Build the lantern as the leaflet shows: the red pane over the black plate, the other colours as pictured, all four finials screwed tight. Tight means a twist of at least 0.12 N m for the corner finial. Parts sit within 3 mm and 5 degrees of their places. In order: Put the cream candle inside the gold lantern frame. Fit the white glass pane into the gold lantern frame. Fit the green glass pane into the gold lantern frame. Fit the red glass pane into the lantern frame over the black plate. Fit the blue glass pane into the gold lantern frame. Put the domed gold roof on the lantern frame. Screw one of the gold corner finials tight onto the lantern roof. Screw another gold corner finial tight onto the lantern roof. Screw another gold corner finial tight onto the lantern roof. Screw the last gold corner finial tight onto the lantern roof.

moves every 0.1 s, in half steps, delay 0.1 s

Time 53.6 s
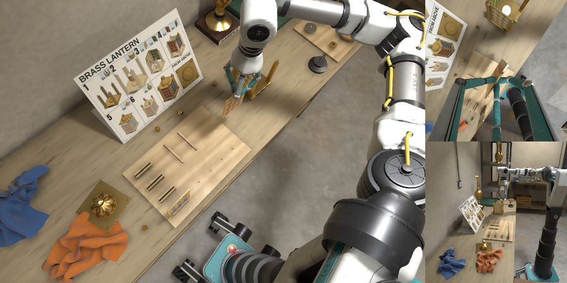C567 R541686375501600499572499430000t500493698i502504699m495504698e628621371

R586470605
R588472606502502501500
R588474606
R589478609
R589484609
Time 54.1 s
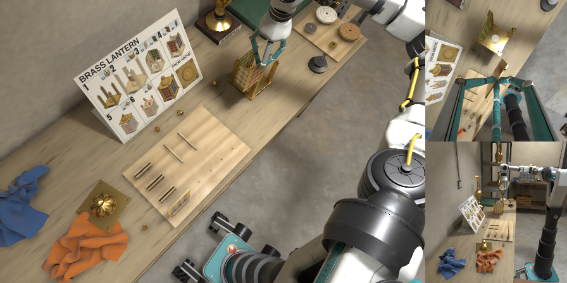C567 R559681399500600500571499430000t500493698i502504699m495504698e641615365

R581494598
R566510579
R546520552
R523522525
R509516509
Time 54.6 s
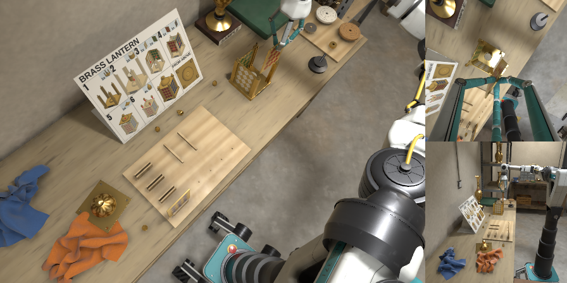C567 R572684415500600499571499430000t500493698i502504699m495504698e644614362

R501508498
R500504496502500501500
R500500496
hold
hold
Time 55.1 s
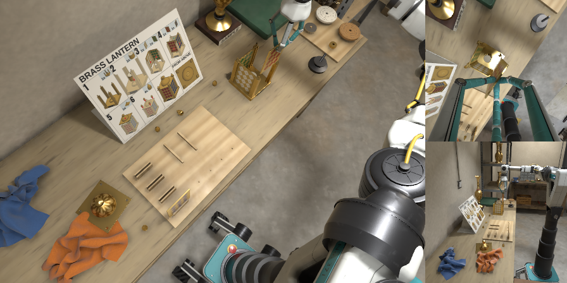C567 R573685415500600500571500430000t500493698i502504699m495504698e645614362

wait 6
R500496496
R500500496503496499500
R500504496503494499500
R500508496
R499510497
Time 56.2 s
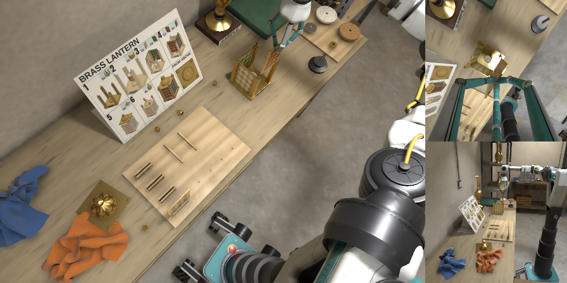C567 R573686415501600501573500431000t500493698i502504699m495504698e645614362

R499510497
R499510497
R500510496
R500510496
R500510496
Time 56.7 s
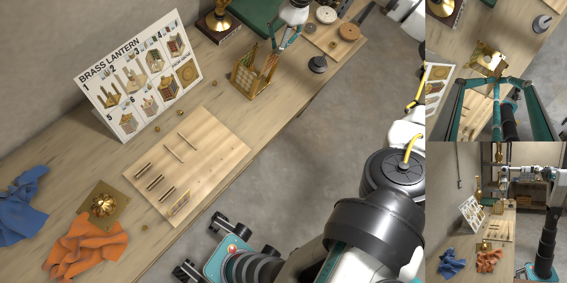C567 R573689415501600501573500432000t500493698i502504699m495504698e645614362

R499508497
R499508497
R500508496
R502510496
R502508496
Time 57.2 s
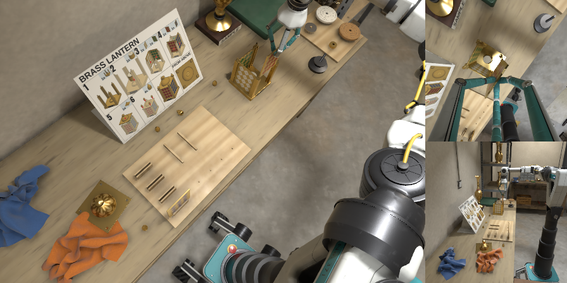C567 R572692415501600501573500432000t500493698i502504699m495504698e645614362

R502506496
hold
hold
hold
R499520497
R498548499498500499500
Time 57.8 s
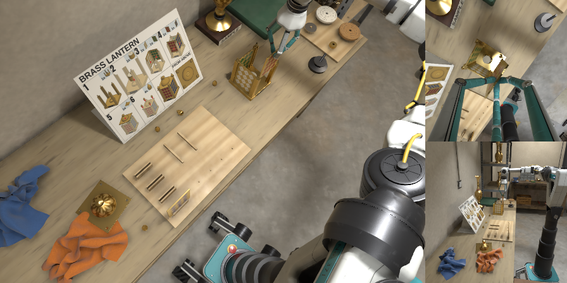C567 R573694415501600501573500431000t500493698i502504699m495504698e645614362

R498580499
R498596499498500499500
R501602498
R500598496
R502580496
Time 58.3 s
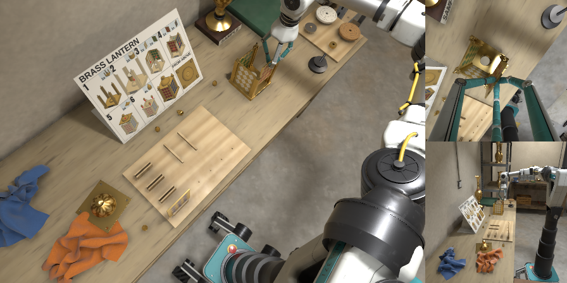C567 R572712415501600500573499432000t500493698i502504699m495504698e642618364

R500558496
R500530496
hold
hold
hold
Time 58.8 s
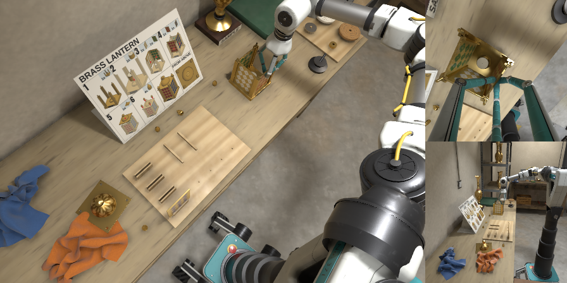C567 R572722415501600500573499432000t500493698i502504699m495504698e640620365

R501496498t500518493i480486489m520487490
Rt500506498i493495497m507496497
Rt500499500i501500500m499500500
Rt500499500i501501500m499500500
Rt500499500i501500500m499500500
Rt500499500i501500500m499500500
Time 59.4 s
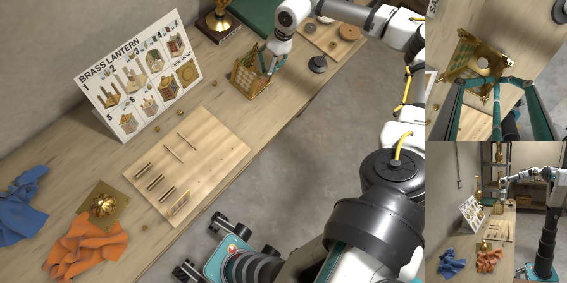C567 R572722415501600500573499432004t500491699i504506700m493506698e640620365

Rt500495500i506503500m495502500
Rt500491500i512505499m490504500
Rt500493501i511503500m491504501
R500498496t500497500i506501500m497501501
R500494496i501499500m500500501
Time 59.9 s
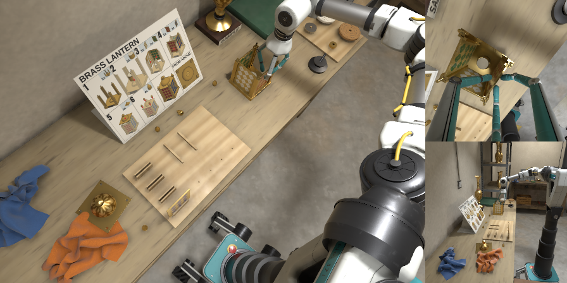C567 R572722415501600500573499432025t500482700i516510699m484510699e640620365

R500474496
R498450495
R492426485
R482416464
R459428433
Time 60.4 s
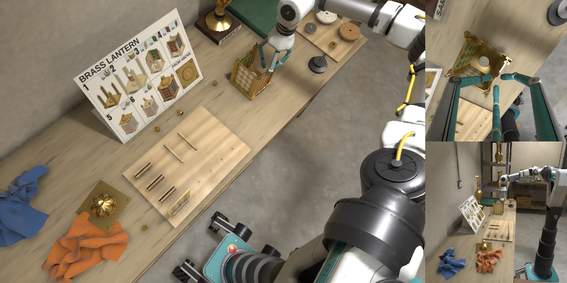C567 R571712414501600500573500431024t500482699i516509699m484509700e642618364

R442448405
R430470385
R424480378498500499500
R424486378
R424488378e465518521
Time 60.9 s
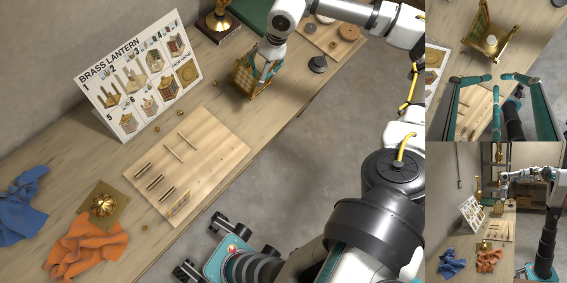C567 R557705392501600501573499431024t500482699i516509699m484509700e640618365

R423490375e457518523
R423490375
R423492375498500499500
R425494376
R424496378
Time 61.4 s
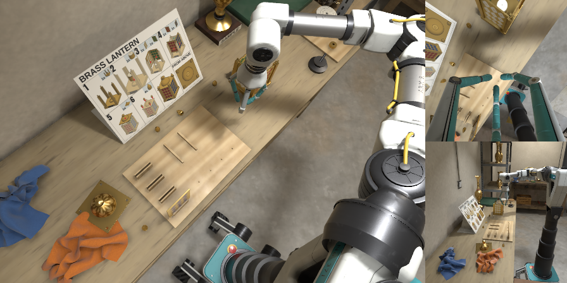C567 R541704366502600500573499431024t500482699i516509699m484509700e628624371

R424498378
R424498378e401530525
R425498376e392532520
R425498376
R425500376
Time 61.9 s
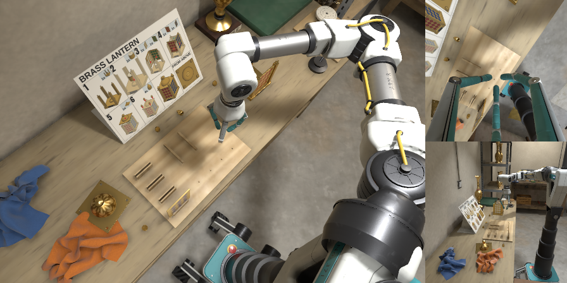C567 R525703340502600500573499431024t500482699i516509699m484509700e604632376

R425504376497500501500
R423504375
R425506376
R425506376e361534469
R425508376e363528461
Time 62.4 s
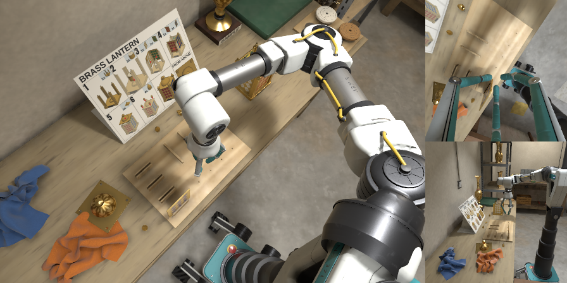C567 R509705314502600499573498431024t500482699i516509699m484509700e574641373

R428512380
R438520396
R451524418
R473526451
R487522476
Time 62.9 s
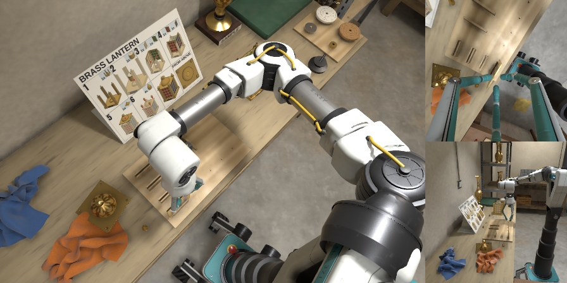C567 R496709294502600499573498431024t500482699i516509699m484509700e551646363

R499516493
hold
R501504498
hold
hold
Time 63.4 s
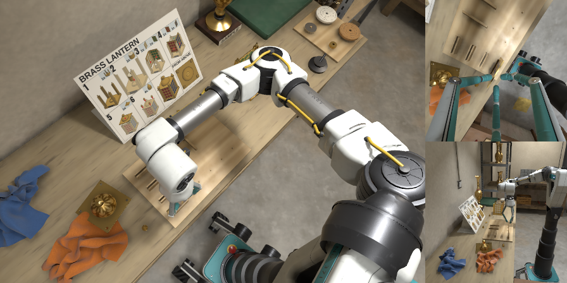C567 R496712294502600498573498431024t500482699i516509699m484509700e551648363

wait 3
R497512496
R497528496499500497500
R498546495
R500552496
R500548496
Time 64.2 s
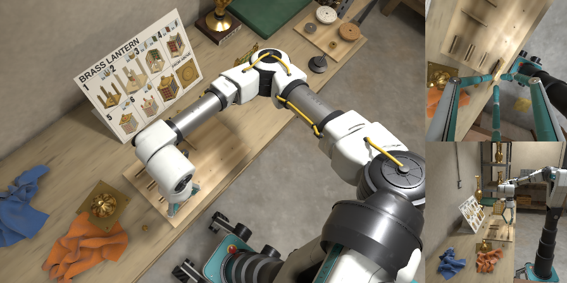C567 R496717293503600498573496431024t500482699i516509699m484509700e551651362

R499536497
R502522496
hold
hold
R499498497
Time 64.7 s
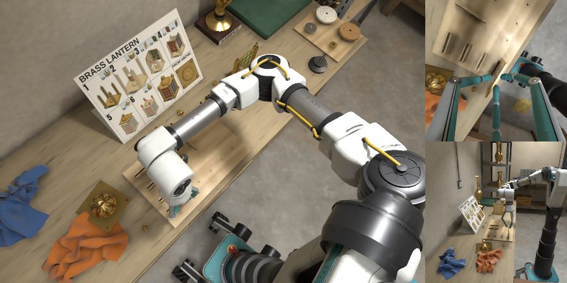C567 R496723293503600498573497431024t500482699i516509699m484509700e552653361

Rt500501500i498499500m502498500
Rt500504500i496498500m504497500
Rm504497500
Rt500504500i496498500m505498500
Rt500504500i496498500m505498500
Rm505497500
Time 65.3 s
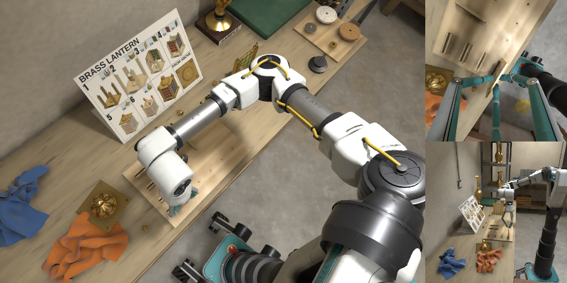C567 R496723293503600498573497431012t500487699i511507699m490506700e552653361

Rt500504501i496498501m505497500
Rt500504501m505497500
Rt500499500i496497500m505497499
R501500498t500502499i498498499m502498499
Rt500512495i488492494m511492494
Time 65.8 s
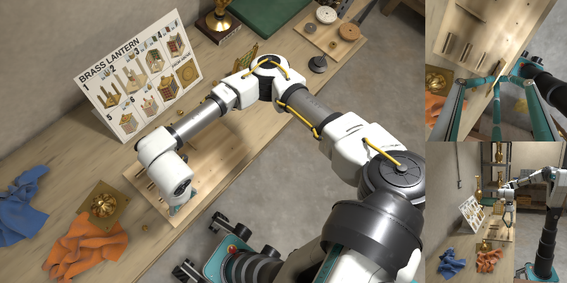C567 R496723293503600498573497431004t500489700i507504700m495504700e552653361

Rt500521492i477487488m522486488
Rt500526489i470482483m531481482
Rm530481483
Rm529482483
R502484496
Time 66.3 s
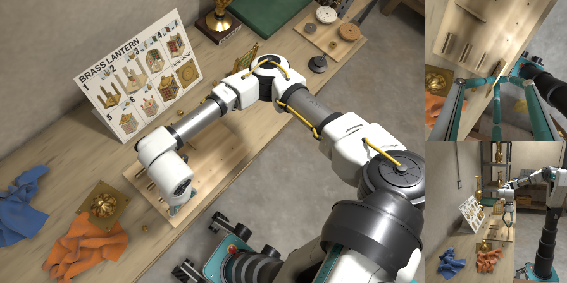C567 R496724293503600498573497431000t500492699i505503699m497503699e553653361

R502462496
R505440507
R514426522500498500500
R529424550500492500500
R544430578500482500500
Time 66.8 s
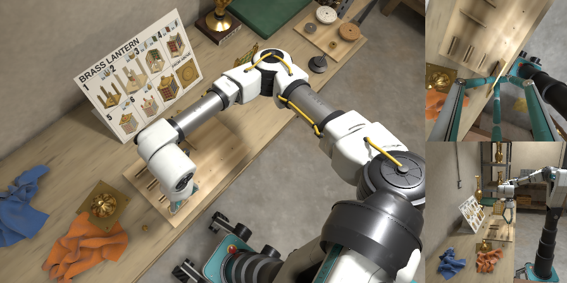C567 R497712297502600498574497432000t500492699i505503699m497504699e555648364

R559442598500474500500
R564450610500468500500
R565456612500466500500
R565458612503464499500
R565460612503462499500
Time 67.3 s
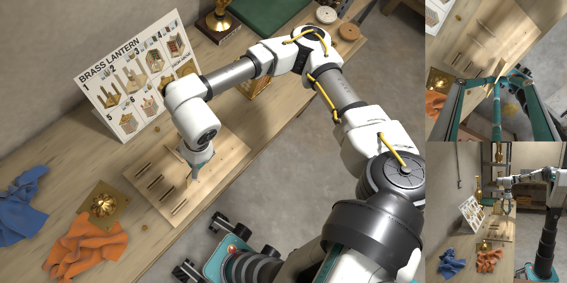C567 R510702320502600498587497450000t500492699i505503699m497504699e579637375

R565462612503462499500
R564464614500462500500
R566464615500460500500
R566464615500460500500
R566466615502458501500
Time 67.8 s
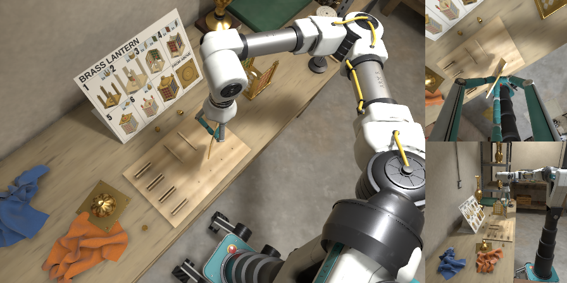C567 R524695345502600499597498477000t500492699i505503699m497504699e605628376

R566466615502458501500
R566468615502458501500
R567468613503458499500
R567470613502458501500
R566470615502458501500
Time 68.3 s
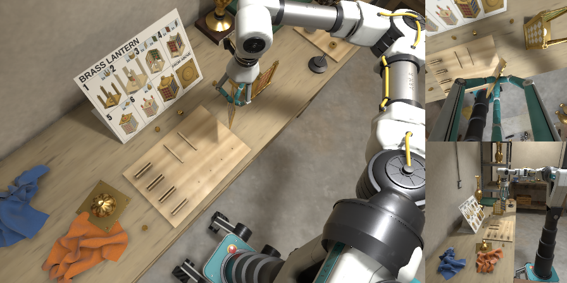C567 R538689370501600500600499507000t500492699i505503699m497504699e625621372

R568472616500458500500
R568472616500458500500
R568472616500458500500
R568474616502460501500
R568476616502460501500
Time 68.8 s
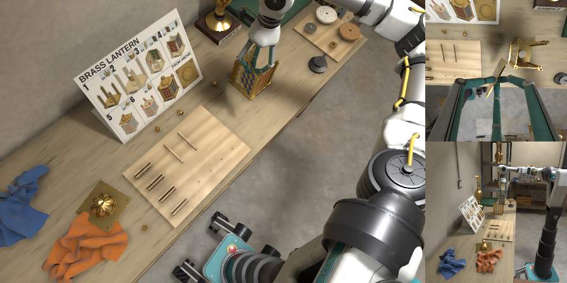C567 R552684396501600500593499537000t500493699i505503699m497504699e636618367

R568478616502462501500
R567480618502462501500
R567484618502464501500
R567488618502464501500
R560498605503468499500
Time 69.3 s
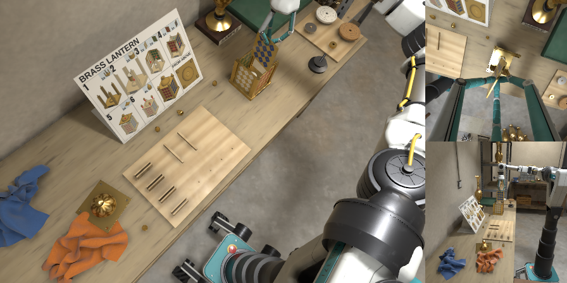C567 R566680422500600500580501560000t500493699i505503699m497504699e637617367

R550512585503474499500
R533520554503482499500e484502510
R518520527e492500507
R507514508
R501508498
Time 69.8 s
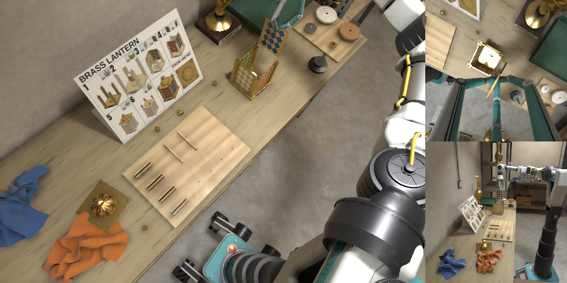C567 R573684434500600500571500570000t500493699i505503699m497504699e634617368

R500504496
hold
hold
hold
hold
hold
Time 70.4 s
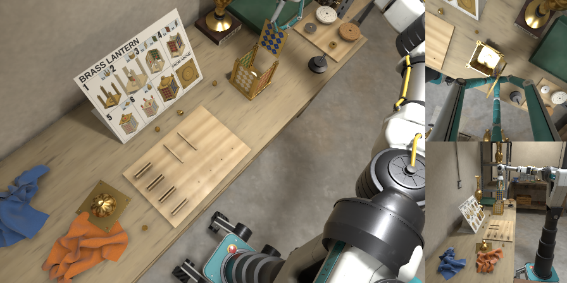C567 R573685434500600501571500570000t500493699i505503699m497504699e635617368

R500496496499502502500
R502496496499506502500
R502500496499506502500
R502504496
R500508496499502502500
R500510496
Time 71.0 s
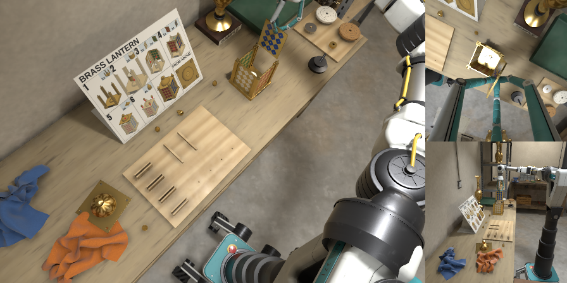C567 R573687434499600500573501568000t500493699i505503699m497504699e635617368

R500510496
R502510496
R499510497
R499510497
R500510496
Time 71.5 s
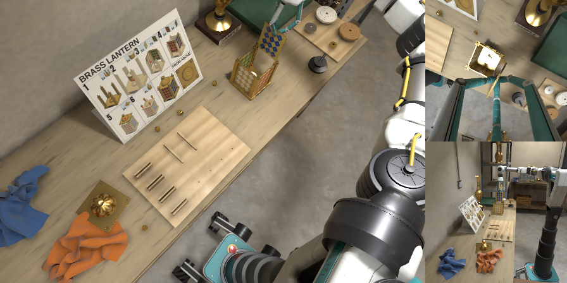C567 R573690434499600500574501568000t500493699i505503699m497504699e635618368

R500510496
R500508496
R500508496
R500506496
R500504496
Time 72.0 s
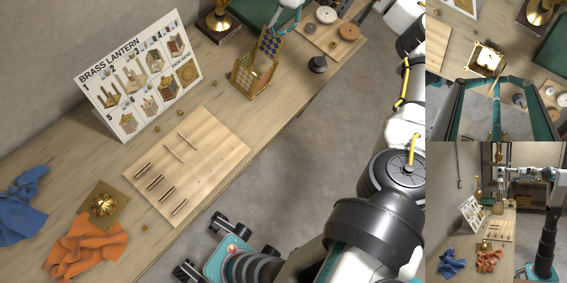C567 R573692434499600500574501568000t500493699i505503699m497504699e635618368

R502502496
hold
hold
hold
R500520496
R500546496502500501500
